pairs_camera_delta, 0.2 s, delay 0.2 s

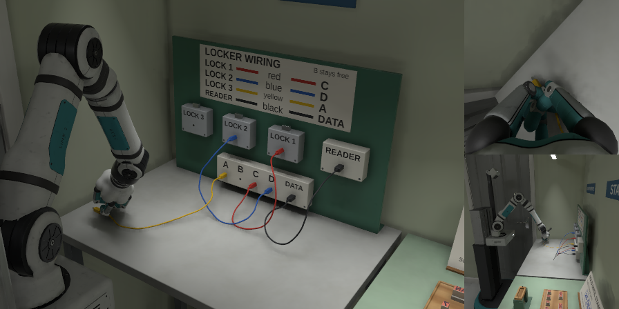R -370 136 1521, -47 47 75, 50 84 -21, 18, tips 0 20 122, -21 6 83, 9 10 143, -10 14 144, 11 14 100. Base. Camera 788, 1 -91 -41

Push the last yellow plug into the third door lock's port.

position x=+0 y=+0 z=+0 grip=+23 thumb thumb_x=+0 thumb_y=+7 thumb_z=-12 index index_x=+1 index_y=+1 index_z=+9 middle middle_x=+7 middle_y=+11 middle_z=+4 ring ring_x=-10 ring_y=+13 ring_z=+5 little little_x=+6 little_y=-4 little_z=-5
